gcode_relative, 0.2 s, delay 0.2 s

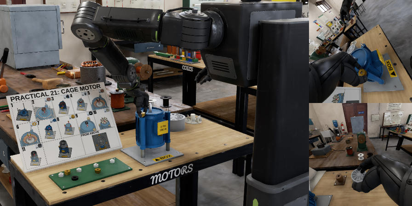R 526 -223 1022, 23 67 -71, 95 -32 0, 35, tips 13 15 104, 20 63 105, 5 63 105, -8 34 55, -18 33 50. L 455 132 952, 0 1 -100, -40 92 1, 7, tips 13 -25 104, 13 -53 106, 5 -38 53, -8 -36 47, -18 -35 43. Base. Camera -796 942 1412, 79 -55 -27, -57 -82 -1

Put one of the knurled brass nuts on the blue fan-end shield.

T1 G91 G1 X0.0 Y0.5 Z0.1 A0.0 B0.0 C0.0 S34.9
T2 G91 G1 X-0.4 Y0.3 Z-0.3 A-0.5 B-0.1 C-8.2 S0.0
